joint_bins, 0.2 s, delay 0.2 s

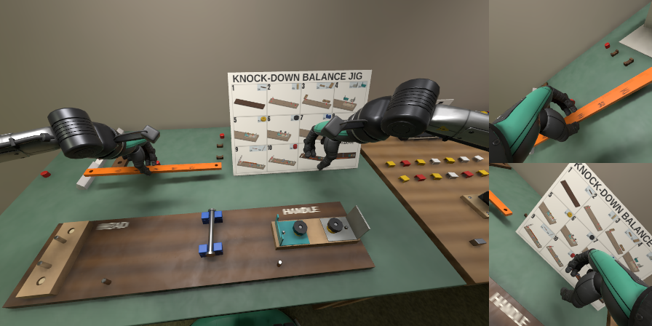R joints 92 80 -81 133 -115 65 -134, 451 -224 121, 0 1 -100, 98 20 1, 30, tips 15 24 124, 24 70 125, 7 69 125, -10 40 66, -21 39 59. L joints 108 69 -107 123 54 -63 69, 504 228 71, 1 -1 -100, -100 -6 -1, 18, tips 15 -30 124, 24 -62 126, 7 -63 125, -10 -43 56, -22 -42 51. Torso joints 234. Base. Head -5 38. Camera 145 -8 437, 69 -7 -72, -9 -100 1

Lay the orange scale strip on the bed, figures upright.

128 128 128 128 128 128 128 81 128 128 128 128 128 128 128 128 128 128 128 128 128 128 128 130 133 131 131 136 128 123 8 128 127 128 128 128 128 128 128 128 128 128 128 128 128 128 128 128 128 128 128 128
